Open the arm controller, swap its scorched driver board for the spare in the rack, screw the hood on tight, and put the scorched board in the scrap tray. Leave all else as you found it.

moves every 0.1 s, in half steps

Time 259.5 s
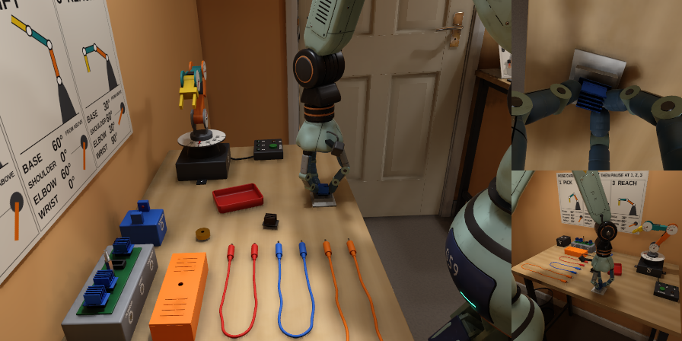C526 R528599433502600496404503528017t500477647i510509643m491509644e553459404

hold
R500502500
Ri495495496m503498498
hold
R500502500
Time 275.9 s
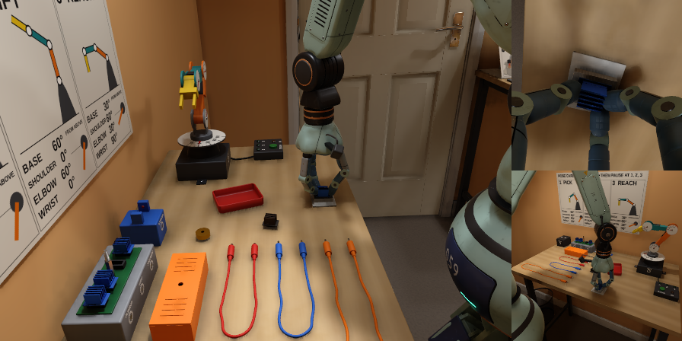C526 R528600432502600496404503528016t500477647i509509643m491508643e552460405

R498502500t500508496i494491494m504498498
R498500502t500510496i493490494m505498498
R500498502i492490494m505498497
R500500502
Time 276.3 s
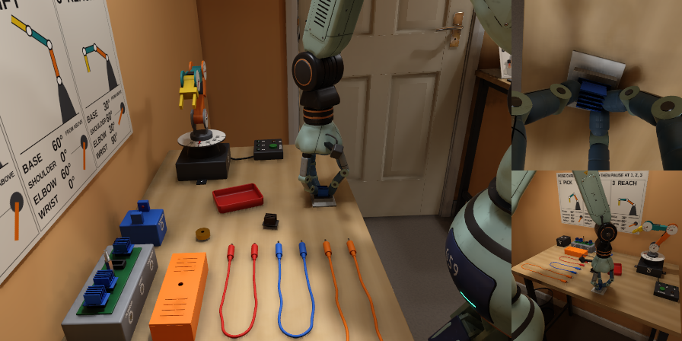C526 R528600432502600496404503528015t500477647i509508642m492508643e552460405

R500502502t500507497i496493497m500501500
R500502500
R500504500t500508497i496492496m501500500
R500502500t500507498i496493497m501500500
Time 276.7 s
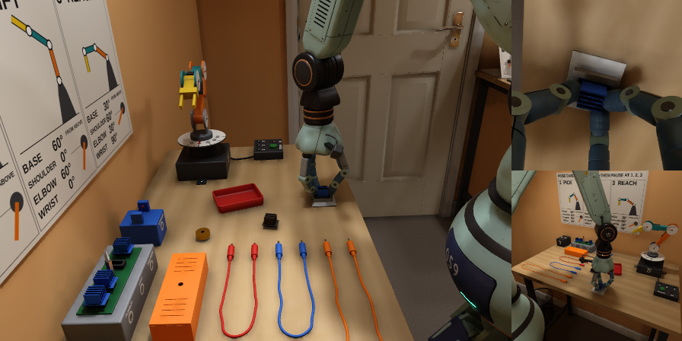C526 R528601433502600496404503528016t500477647i509509642m491508643e552460405

R500498502t500508498i495492496m502499499
Rt500509497i493491495m504498498
R502502500t501510496i492490494m505497497
hold
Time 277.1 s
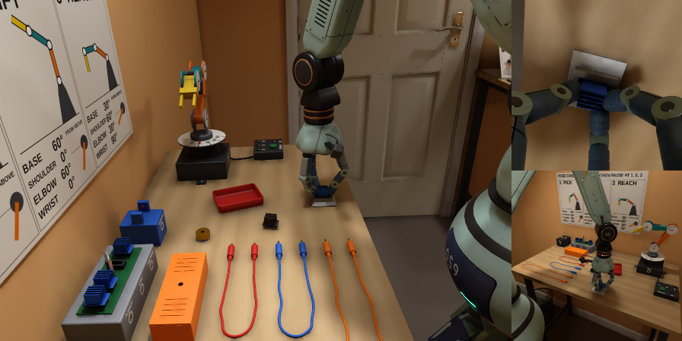C526 R528601433502600496404503528015t500477647i509509642m492508643e552460405

R500504500
hold
R500502500
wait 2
R500500500t500505498i496495497m502499499
Rt500499500i499500500m501500500
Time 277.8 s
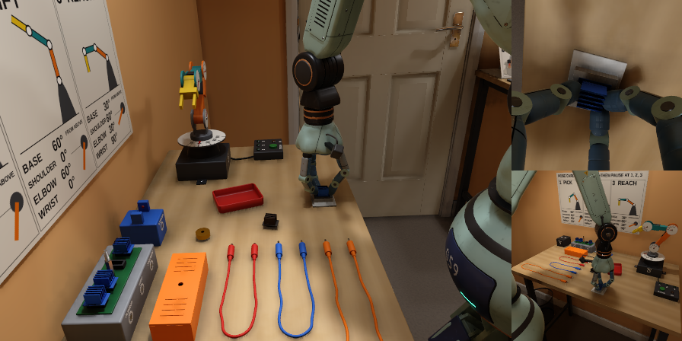C526 R528601433502600496404503528015t500477647i509509642m492508643e552460405

Rt500498500i502501500m498501500
R500498498500502500500t500496500i504502500m496502500
R501496496508506502500t500493499i510504501m488506501
R503494495516510501500i512504503m487506503
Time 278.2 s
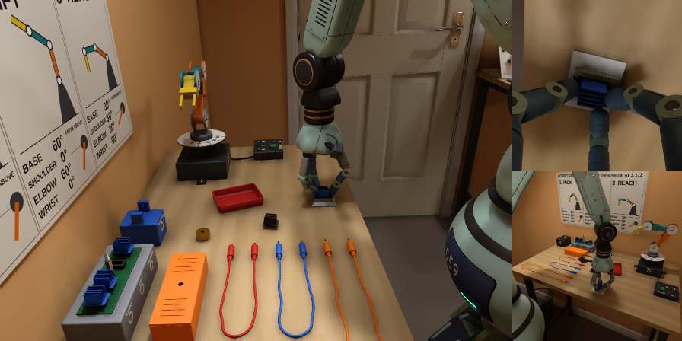C526 R528600433501600499405502530024t500472647i513511643m488510643e552460404

R504496493522514503500t500498500i511503503m489504503
R503496495524516503500t500501500m493502502
R503498495522514503500i504501501m496501501
R503500495520512502500t500501500i502501501
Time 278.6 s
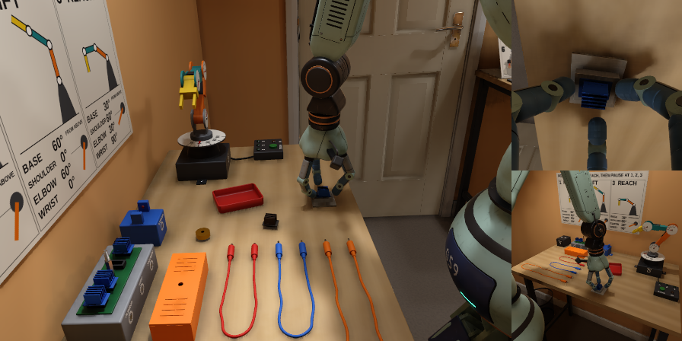C526 R529599432500599515408494539040t500470646i524514646m477514646e553457398

R502500492518512502500
R502500492518514502500
R501502494516512503500
R501502496514510503500
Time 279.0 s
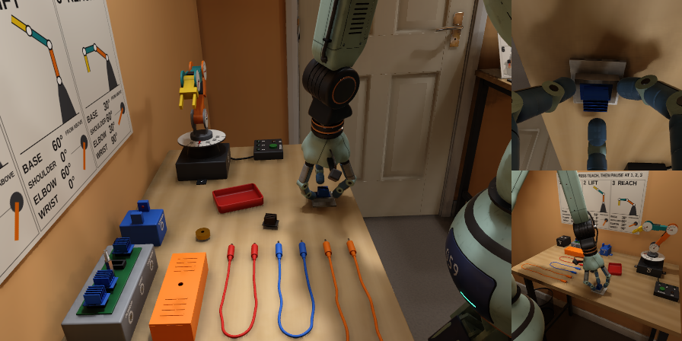C526 R530600430500596528412487546041t500471646i525514646m476514646e551457394

R500500498512508502500
Rm499500500
hold
hold
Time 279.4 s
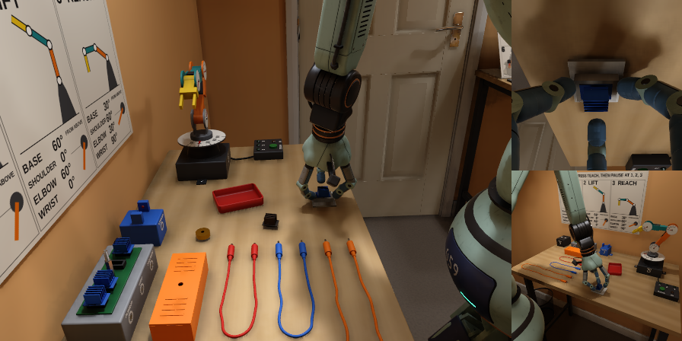C526 R530600430500595532414484548042t500471646i525514646m475514646e551458393

R500502500
R500502498t500504499i495497499m505497499
Rt500504500i496498500m504498500
Rt500511500i490494500m510494500
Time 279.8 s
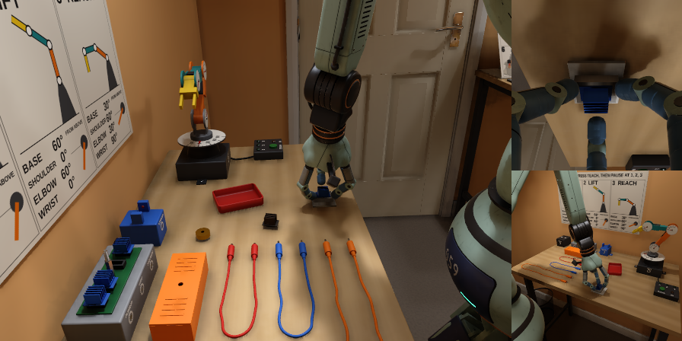C526 R530600430500595532414484548035t500474646i523514647m478513646e550458393

Rt500510501i501500500m509495501
Rt500506500i499498499m506496500
Rt500502498i495495497m501500498
Rt500503496i491493496m502499496
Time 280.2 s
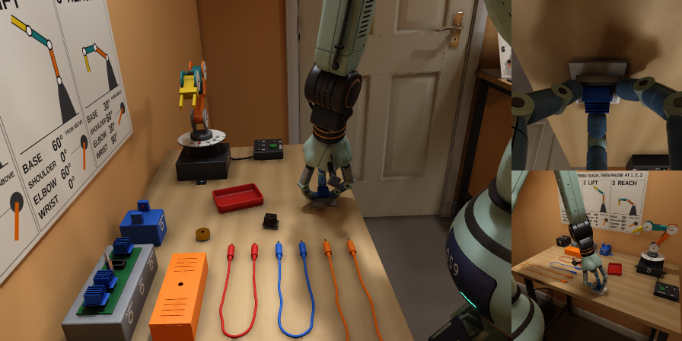C526 R530600430500595532414484548029t500477648i523515647m484509647e551458393

Rt500503497i492494497m501499498
Rt500502499i494496498m498501500
Rt500503499m498501501
Ri494495498
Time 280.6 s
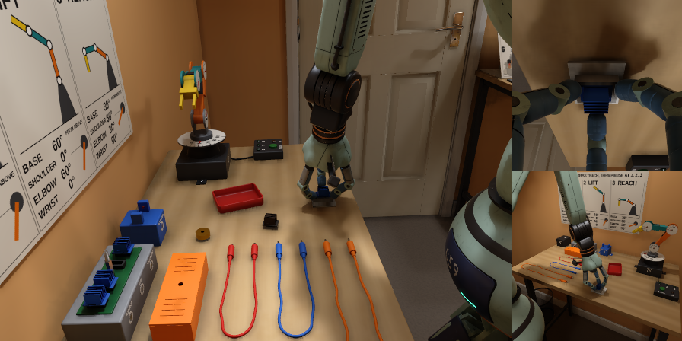C526 R530600430500595532414484548030t500476647i522514647m484509645e550458393

hold
hold
Rm501500500
R502500500498500500500m500500499
R502498500496500499500t500501499i497497498m497501500
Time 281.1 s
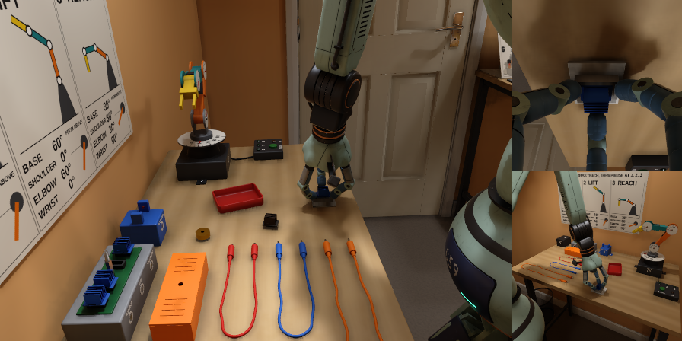C526 R530600430500595532414484548030t500476646i522514647m484510645e551458393

R502498500496500499500t500498500i500498499m494503501
Ri501499499m494504502
hold
R500500500
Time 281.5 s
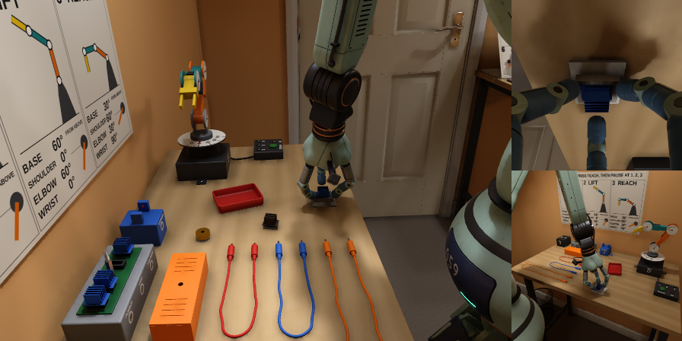C526 R530600430500595530414485549035t500474646i523515647m479512646e551457394

Rt500512500m509494500
Ri500499500
Rt500506500i499499500m505497500
Rt500502497i494495498m500500498
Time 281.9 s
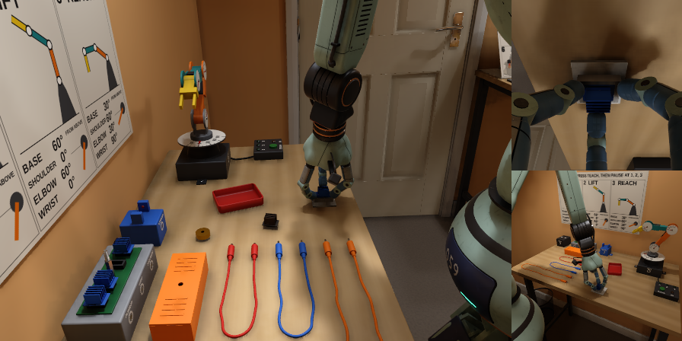C526 R530600430501595530414485549029t500479648i524516647m484509647e551457394

Rt500503496i492493497m501500497
hold
hold
hold
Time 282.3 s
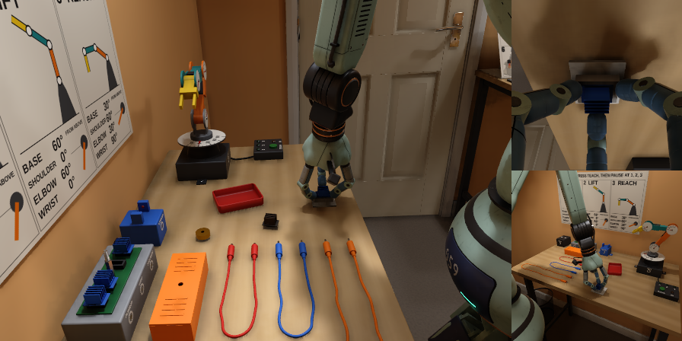C526 R530600430500595530414485549029t500477647i523514647m485509644e551457394

hold
hold
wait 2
R500496500498500502500t500504498i494495497m499500500
R500494502496500501500t500501499i497497498m496502501
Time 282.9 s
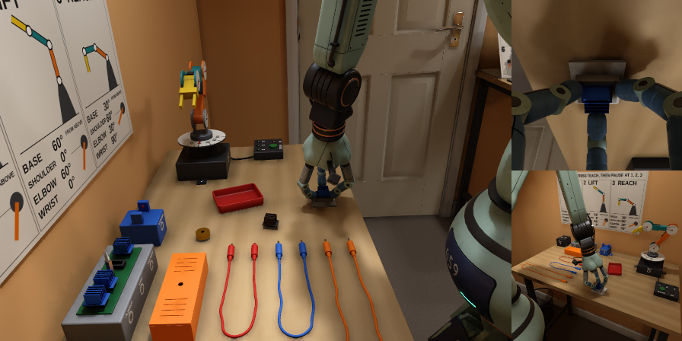C526 R530599430500596530414485549027t500477646i521514646m485509644e551457394

Rt500496500i502500500m492505503
R500498500t500493502i506503502m491505503
Rt500495501
hold
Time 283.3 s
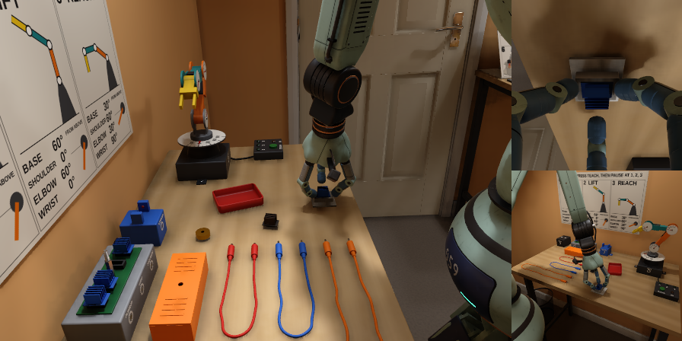C526 R530599430500596528414485549038t500473647i523514646m477513647e552457394

Rt500505500i496498500m504498500
hold
hold
Rt500504498i495497498m505497498
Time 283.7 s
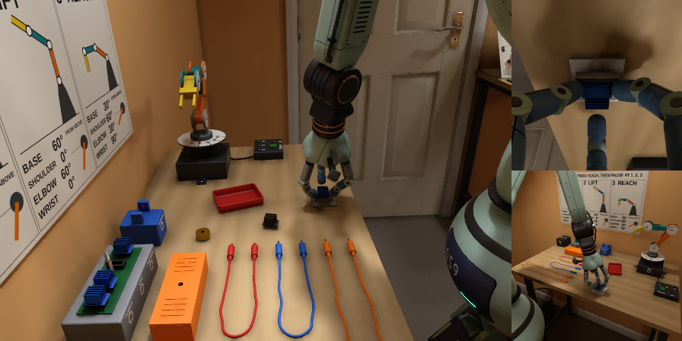C526 R530599430500596528414485549031t500477647i521512647m480512647e552457394

Rt500501500i499499500m501499500
hold
Rt500499501
hold
hold
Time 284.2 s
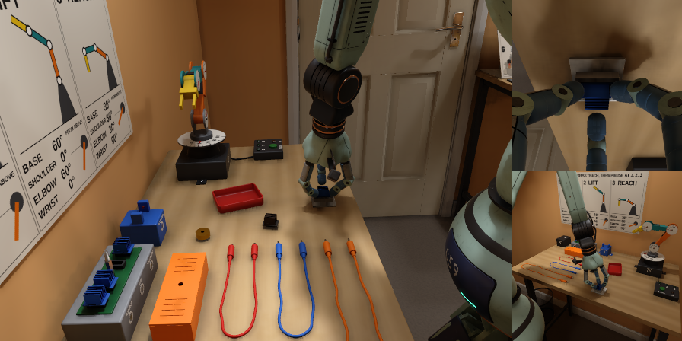C526 R530599430500596528414485549027t500478647i519511646m481511647e552457394

R500504500
R500506500
hold
R500502500
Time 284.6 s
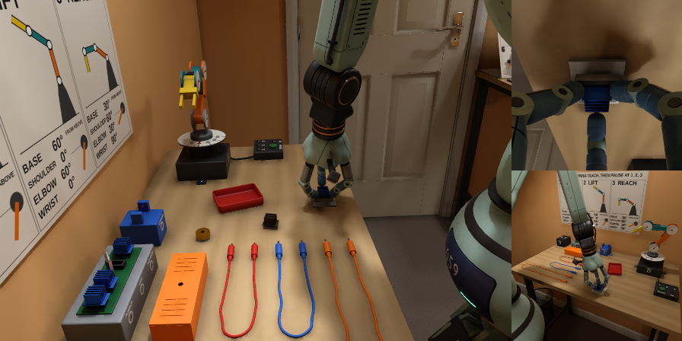C526 R530599430500596528414486549027t500478647i519511646m481511647e552457394

Rt500505500i496498500m505498500
hold
Rt500505500i496498500m505497500
Rt500501499i498499499m502499499
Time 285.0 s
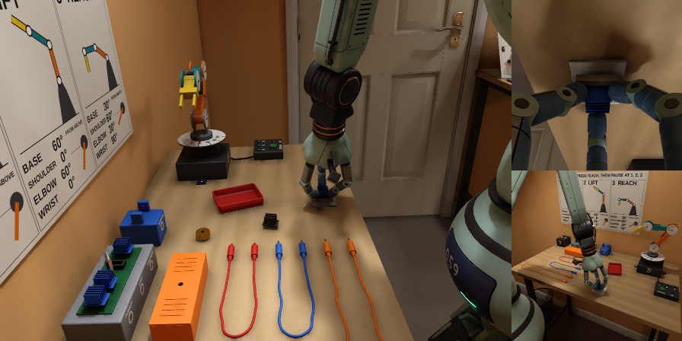C526 R530599430500596528414486549023t500481647i518511647m484510647e552457394

R498502500t500505498i494496497m506496497
Rt500506497i492495496m508495496
Rm507496496
hold
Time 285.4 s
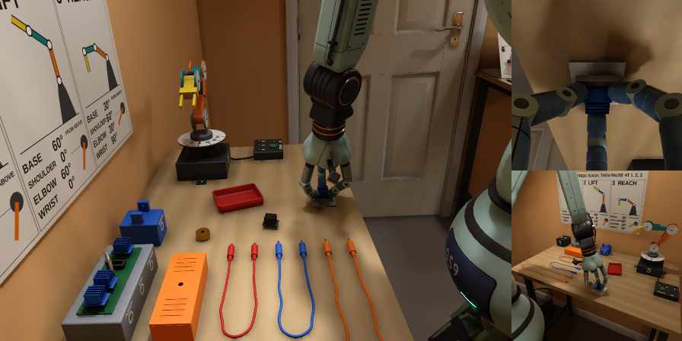C526 R530600430500596528414486549021t500482647i517511647m485509647e551457394

Rm506497497
hold
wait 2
R500500500
R500498500
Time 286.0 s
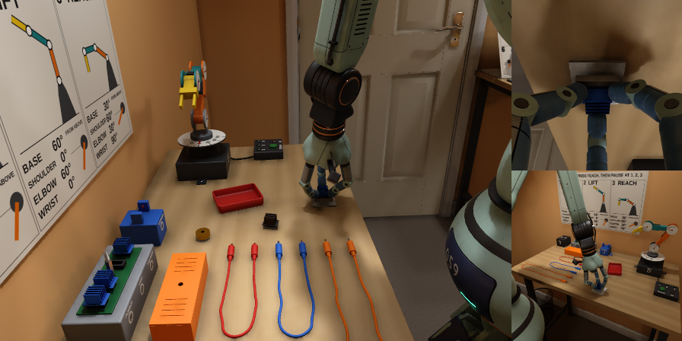C526 R530600430500596528414485549021t500482647i517511647m485509646e551457394

hold
R500498500
R500496500
hold
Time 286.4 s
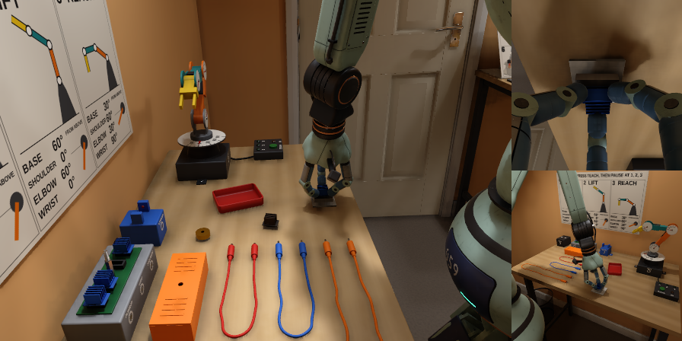C526 R530599430500596528414485549021t500482647i517510647m485509646e552457394

Ri493494497
hold
hold
R500498500
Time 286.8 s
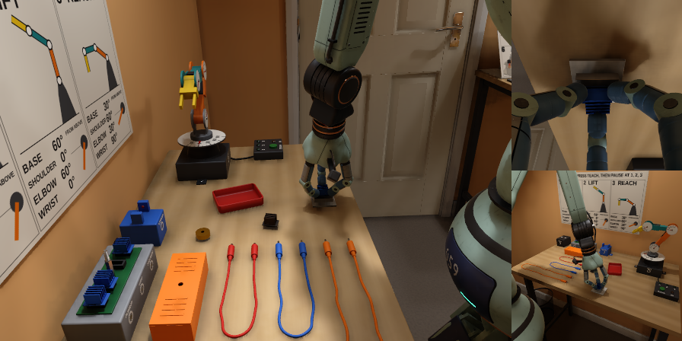C526 R530599430500596528414486549021t500482647i517510647m485509646e552457394

R500494500
R500492500
R500490500
R500486500
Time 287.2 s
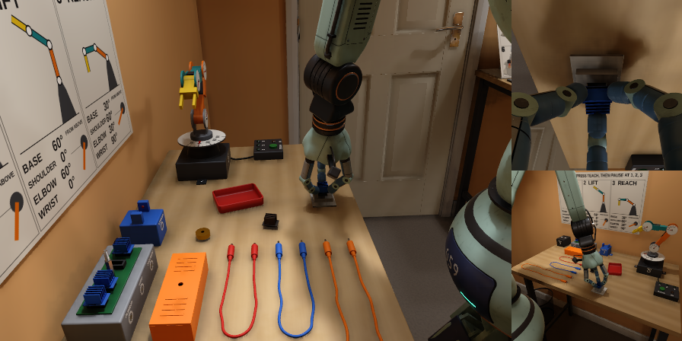C526 R530597430500596528414485549021t500482647i517510647m485509646e554456393

R500484500
R500484500
R500486500
R500492500
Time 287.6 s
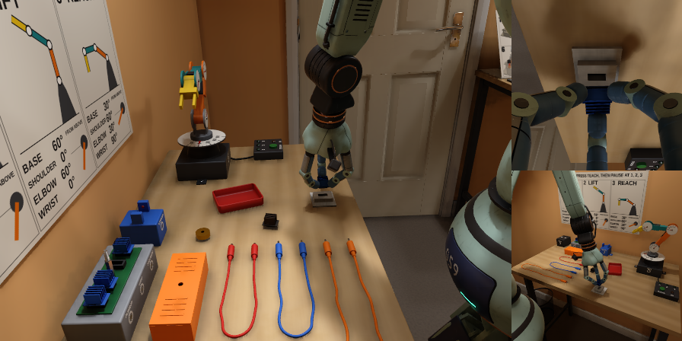C526 R530594430500596528414485549021t500482647i517510647m485509646e557454391

Ri493495496m505496498
hold
hold
R496492499
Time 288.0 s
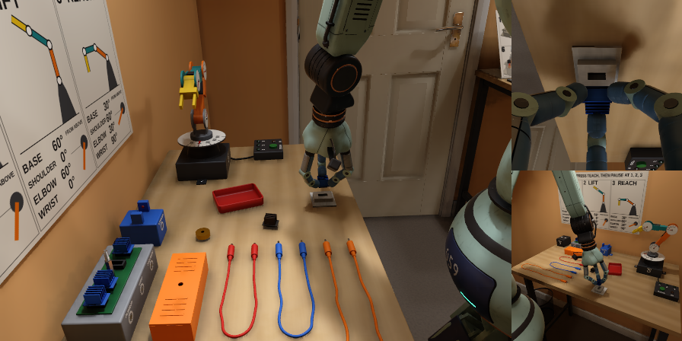C526 R530593430500596528414486549021t500482647i517510646m485509646e557453391

R491480496
R486468489
R477460483
R465462472
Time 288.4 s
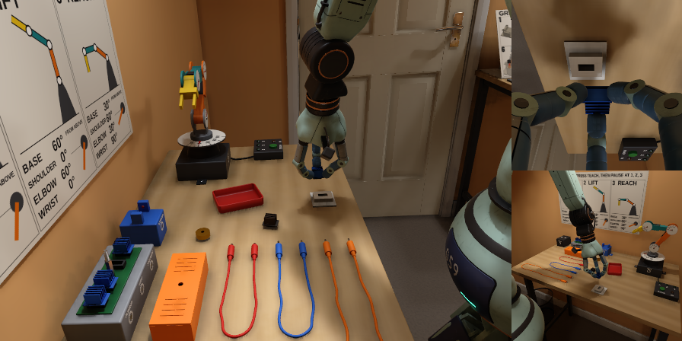C526 R527587428500596529414485549021t500482647i517510646m485509646e561450387

R455468464
R449474461
R446478458
R446482458498502502500
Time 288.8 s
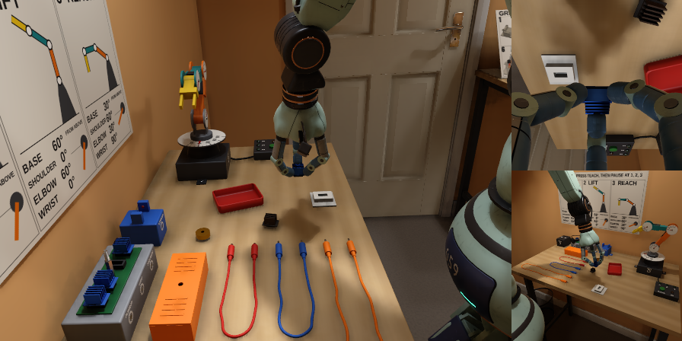C526 R514580418500596529414485549021t500482647i517510646m485509646e562449382

R448486458
R447486460
R445486460
R441488459
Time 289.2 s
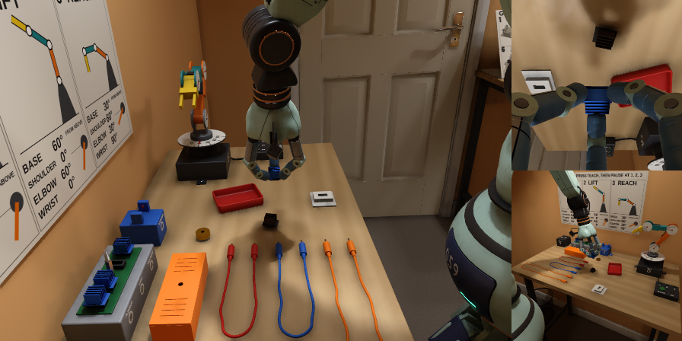C526 R502577408500596528414485550021t500482647i517510646m485509646e559451380

R443490461
R443490459
R442492457
R442492457500500502500
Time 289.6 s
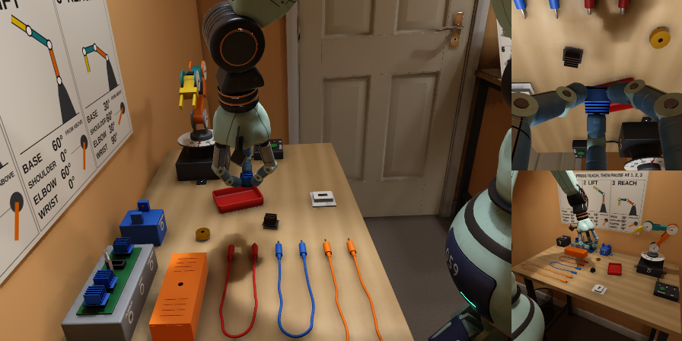C526 R490575399500596528414485550021t500482647i517510646m484509646e553454377

R442494455
R444494457
R442494457
R444494457
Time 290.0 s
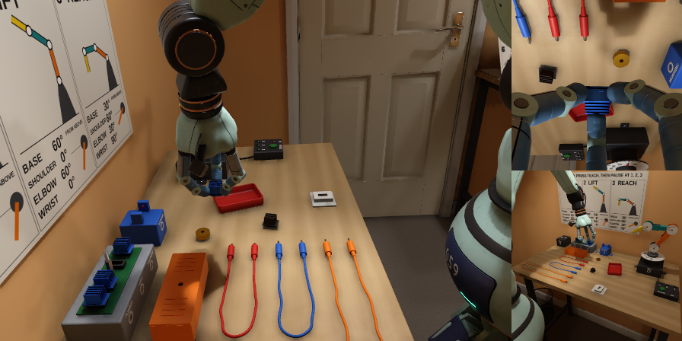C526 R477573389500596528415485550021t500482647i517510646m484509646e546458374

R444494455i494494496m505498498
R444496455
R442498455500500502500
R442498455
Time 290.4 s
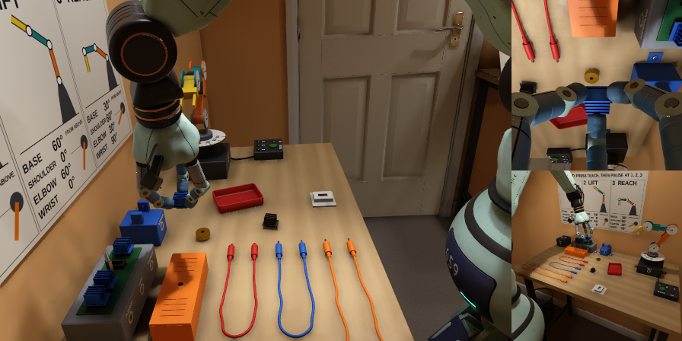C526 R464573379499596528415485550021t500482647i517509646m485509646e539464370

R443500459
R443502461
R441502461
R441502461498500502500
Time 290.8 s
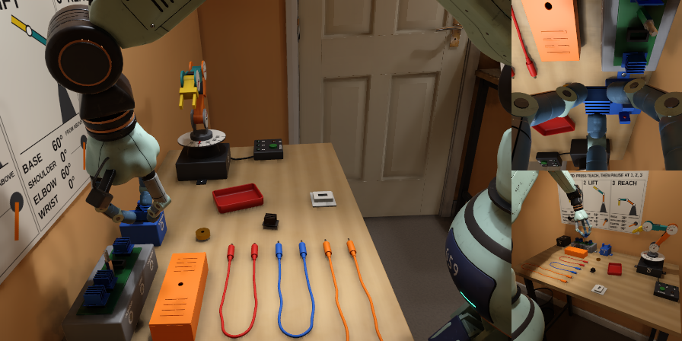C526 R452573370499596528415485550021t500482647i517509646m485509646e530473366

R440504465t500506497i493496497m505497498
R450518473
R463532482
R479538493
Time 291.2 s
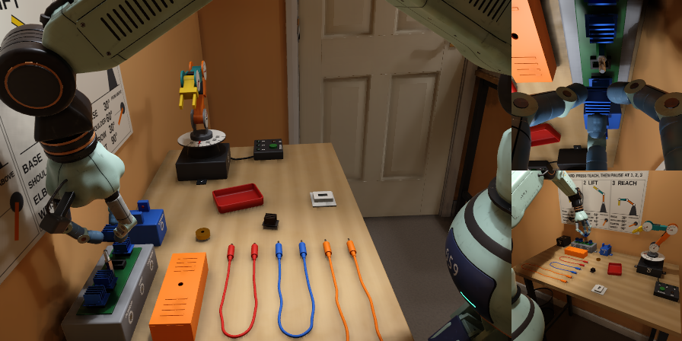C526 R442577365499596527415485550021t500482646i517509646m484509646e523483362

R490536500
R496528501
R498518500
R500508500500500502500
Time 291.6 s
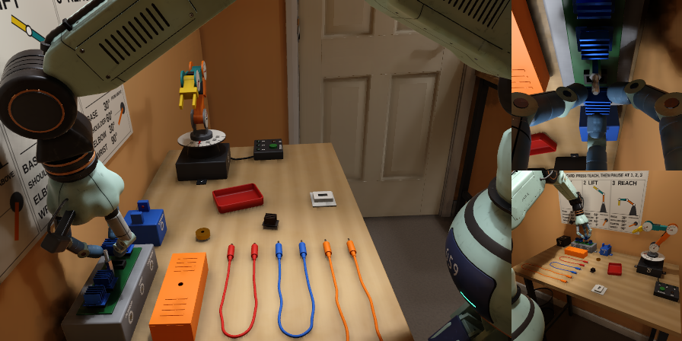C526 R441583365499596527415485550021t500482646i517510646m484509646e520487362

hold
hold
R500500500
hold
R500502498502498500500
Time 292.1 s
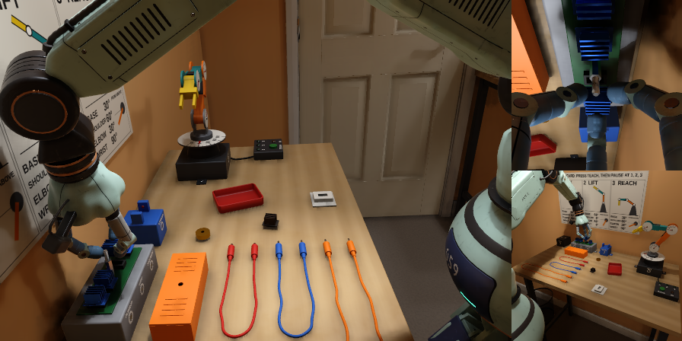C526 R441583365498596527415484550021t500482646i517510646m484509646e520487362

R501504496504496499500
R503506495
R503508497502498498500
R500508498
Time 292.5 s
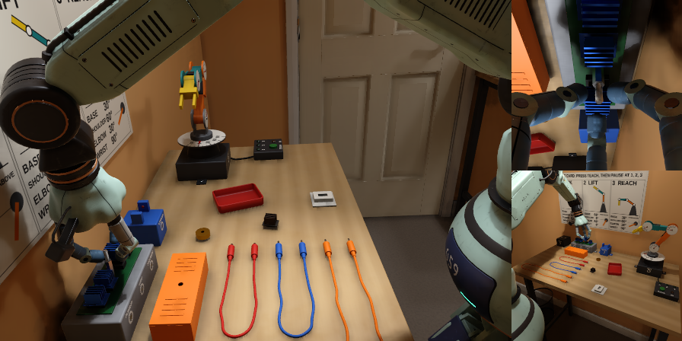C526 R442584364498596529414484548021t500482646i517510646m484509646e520488361

R500506498
R500506498
hold
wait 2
R500502500
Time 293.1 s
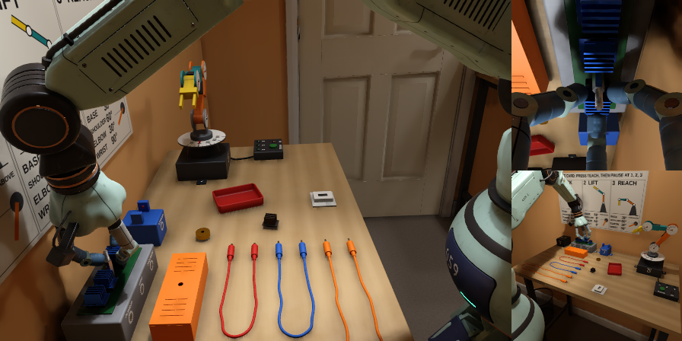C526 R442585364498596529414484548021t500482646i517510646m484509646e520488361

hold
R500502502
R500502502
hold
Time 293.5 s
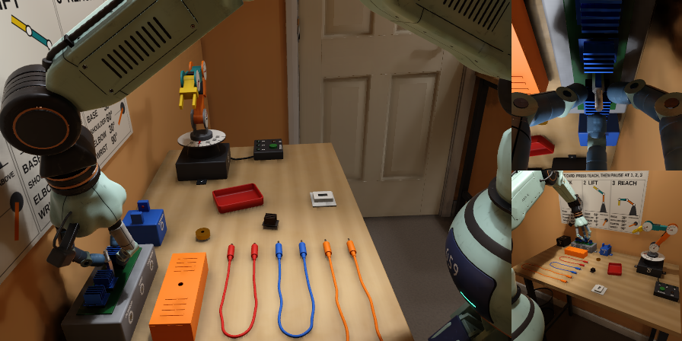C526 R442586364498596529414484548021t500482646i517510646m484509646e520489361

R500504500
hold
R498504500
R500500500
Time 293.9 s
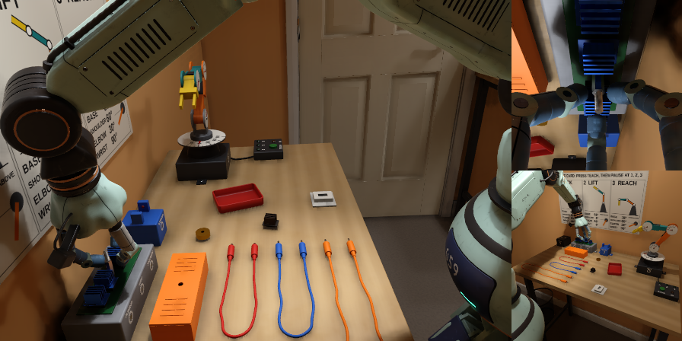C526 R442586364498596529414484548020t500483646i517510646m484509647e519489361

hold
hold
Ri493496497m506496497
hold
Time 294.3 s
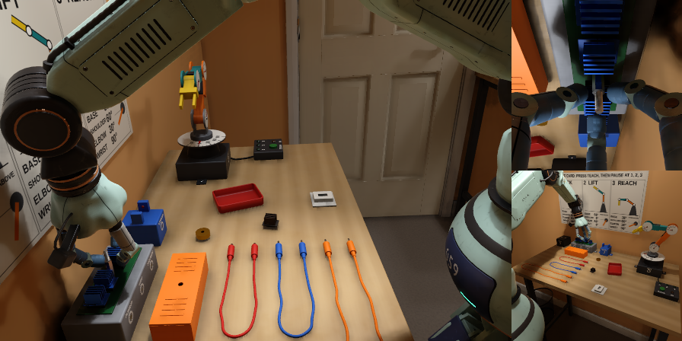C526 R442586364498596529414484548020t500483646i517510646m484509647e519489361

hold
R498500500
R498500500500498500500
R500502500500496500500
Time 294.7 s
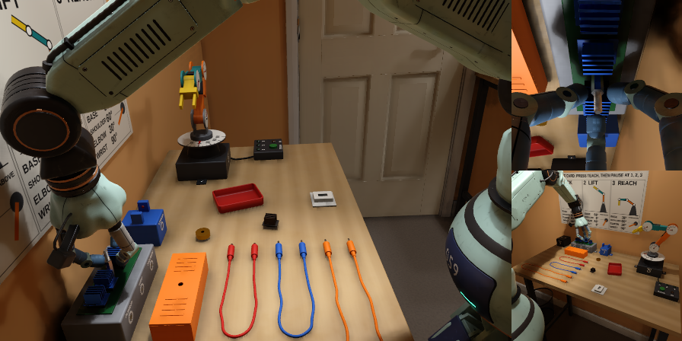C526 R441586364498596529413484547020t500482646i516510646m484508646e519489361

hold
R500504500t500503499i496497498m504499498
hold
R500502500t500504499i495496498m505498498
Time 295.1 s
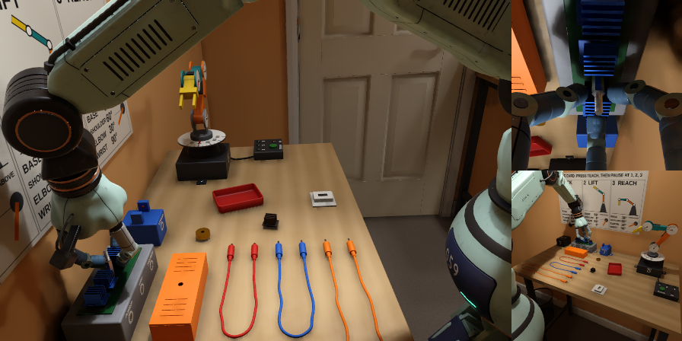C526 R441587364498596529413484546021t500482646i517510646m484509646e520489361

Rm506498498
Rt500505498i494496497
Rm507497497
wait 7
R500500502
hold
R500498500
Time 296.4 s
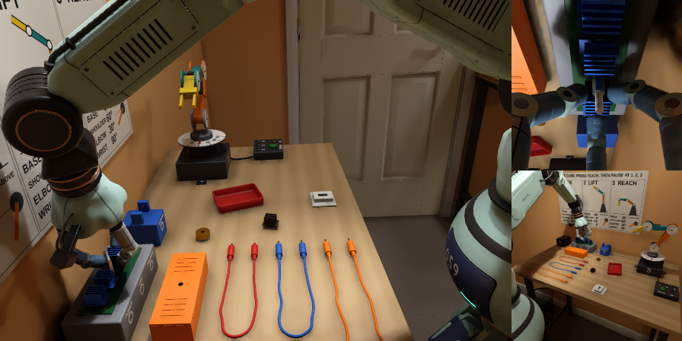C526 R442586364498596529413484546020t500483646i517510646m484509646e520489361

R500496498
R500498498
R500502498
hold
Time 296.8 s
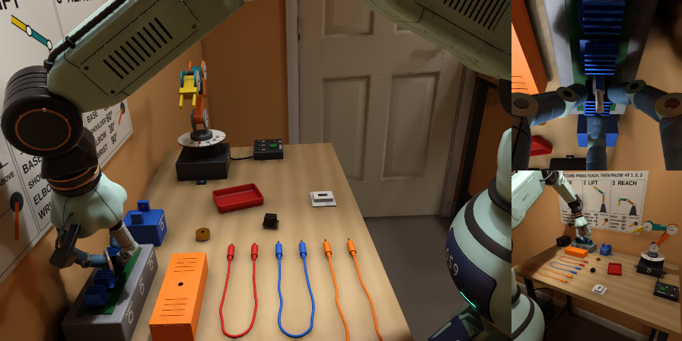C526 R442586364498596529413484546020t500483646i517510646m484509646e520488361

R500502500
R500504500
hold
hold
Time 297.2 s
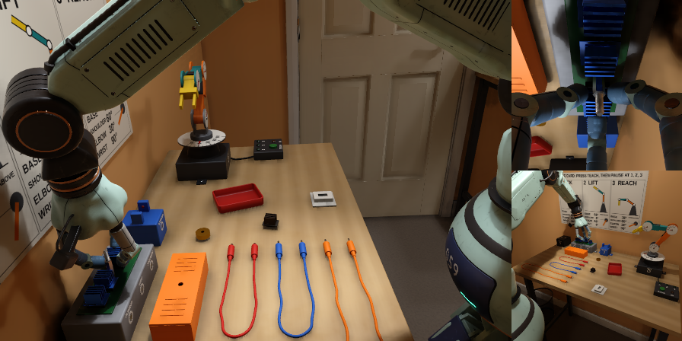C526 R442587364498596529413484546020t500483646i517510646m485509646e520489361

hold
R498500500
R496498499
R498498502
